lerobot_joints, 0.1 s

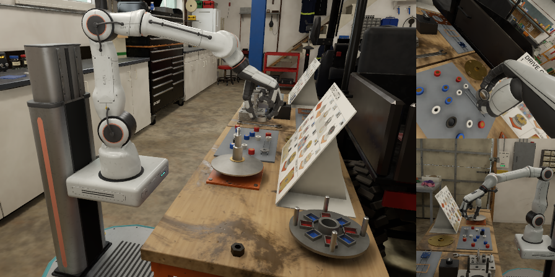R joints -14 -10 113 -3 42 -22, 564 172 128, 6 3 -100, 93 36 6, 38, tips 22 36 177, 34 94 178, 9 96 178, -15 61 80, -31 60 72. Torso joints 317. Base. Camera 647 -954 419, -23 91 -33, 97 25 1
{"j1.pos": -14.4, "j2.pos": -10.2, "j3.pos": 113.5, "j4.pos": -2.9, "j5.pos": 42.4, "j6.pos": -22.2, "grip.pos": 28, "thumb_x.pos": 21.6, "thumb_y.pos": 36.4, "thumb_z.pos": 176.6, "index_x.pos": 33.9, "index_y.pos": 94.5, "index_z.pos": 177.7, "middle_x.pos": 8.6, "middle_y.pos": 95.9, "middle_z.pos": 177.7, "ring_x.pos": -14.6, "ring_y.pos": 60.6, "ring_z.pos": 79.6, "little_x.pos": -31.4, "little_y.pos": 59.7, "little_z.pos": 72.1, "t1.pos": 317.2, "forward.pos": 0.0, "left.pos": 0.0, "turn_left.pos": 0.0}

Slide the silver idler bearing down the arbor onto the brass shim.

{"j1.pos": -10.5, "j2.pos": -13.1, "j3.pos": 113.9, "j4.pos": -4.9, "j5.pos": 45.6, "j6.pos": -22.2, "grip.pos": 17, "thumb_x.pos": 22.6, "thumb_y.pos": 54.2, "thumb_z.pos": 172.5, "index_x.pos": 32.7, "index_y.pos": 87.1, "index_z.pos": 175.8, "middle_x.pos": 8.4, "middle_y.pos": 87.1, "middle_z.pos": 174.9, "ring_x.pos": -15.0, "ring_y.pos": 61.1, "ring_z.pos": 79.4, "little_x.pos": -30.8, "little_y.pos": 59.7, "little_z.pos": 71.9, "t1.pos": 317.3, "forward.pos": 0.1, "left.pos": 0.1, "turn_left.pos": 0.0}
